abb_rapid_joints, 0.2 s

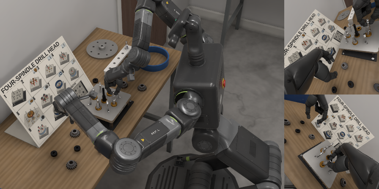R joints 144 4 -106 117 -94 70 -72, 390 77 140, 4 0 -100, 99 11 4, 0, tips 15 38 124, 16 57 125, 7 45 63, -10 42 56, -22 42 51. L joints 118 63 -95 98 113 -66 -22, 518 260 142, 0 0 -100, -57 82 0, 34, tips 15 -22 124, 24 -71 125, 6 -71 125, -10 -40 66, -21 -39 60. Torso joints 179. Camera -45 1357 1391, 17 -71 -68, -97 -23 0
T_ROB_R: MoveAbsJ [144.0,4.4,-105.8,117.0,-93.8,70.1,-72.0], vmax, fine, tool0;
T_ROB_R: g_MoveTo 0.0;
T_ROB_R: Set_thumb [15.3,37.5,124.2];
T_ROB_R: Set_index [16.2,57.3,125.3];
T_ROB_R: Set_middle [6.8,44.8,62.9];
T_ROB_R: Set_ring [-10.0,42.4,56.2];
T_ROB_R: Set_little [-21.7,41.6,51.3];
T_ROB_L: MoveAbsJ [118.0,63.3,-94.7,97.7,113.1,-65.9,-21.8], vmax, fine, tool0;
T_ROB_L: g_MoveTo 34.1;
T_ROB_L: Set_thumb [14.9,-22.2,124.3];
T_ROB_L: Set_index [23.7,-71.3,125.2];
T_ROB_L: Set_middle [6.5,-71.2,125.5];
T_ROB_L: Set_ring [-9.8,-40.4,65.7];
T_ROB_L: Set_little [-21.4,-39.2,59.6];
Set_torso [179.3];

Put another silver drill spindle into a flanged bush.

T_ROB_R: MoveAbsJ [143.4,4.1,-106.3,117.4,-94.8,69.9,-71.1], vmax, fine, tool0;
T_ROB_R: Set_thumb [17.0,48.0,120.9];
T_ROB_R: Set_index [18.1,47.2,121.2];
T_ROB_R: Set_middle [6.8,44.8,62.8];
T_ROB_R: Set_ring [-10.4,41.9,56.6];
T_ROB_R: Set_little [-21.1,40.7,52.0];
T_ROB_L: g_MoveTo 34.3;
T_ROB_L: Set_thumb [14.7,-22.2,124.4];
T_ROB_L: Set_index [24.2,-71.5,125.6];
T_ROB_L: Set_middle [6.4,-71.6,125.5];
T_ROB_L: Set_ring [-9.9,-40.6,65.4];
T_ROB_L: Set_little [-21.3,-39.4,59.4];
